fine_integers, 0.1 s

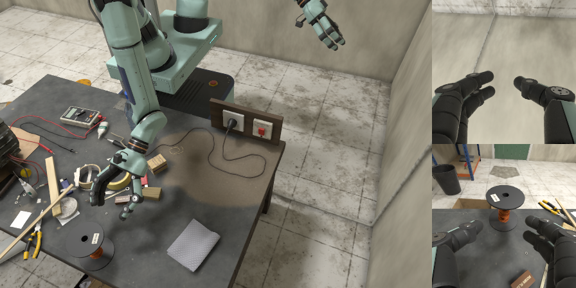R 274 -785 512, -8 -84 -53, -100 9 1, 74, tips 0 -49 177, 15 47 178, -15 47 178. L 736 52 673, 78 -24 -58, 8 96 -28, 34, tips 0 29 177, 15 -27 178, -15 -28 178. Camera 776 -1068 1305, -30 59 -75, 91 41 -4
27372,-78506,51231,15268,-16642,8369,7378,0,-4893,17666,1517,4737,17809,-1517,4734,17811,73649,5177,67281,-591,22075,-3607,3407,0,2893,17672,1517,-2747,17787,-1517,-2783,17774

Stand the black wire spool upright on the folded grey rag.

27195,-79711,49721,15192,-16545,8431,6419,0,-4407,17665,1517,4248,17809,-1517,4245,17811,73661,5174,67274,-589,22076,-3606,3401,0,2971,17667,1517,-2799,17765,-1517,-2812,17776
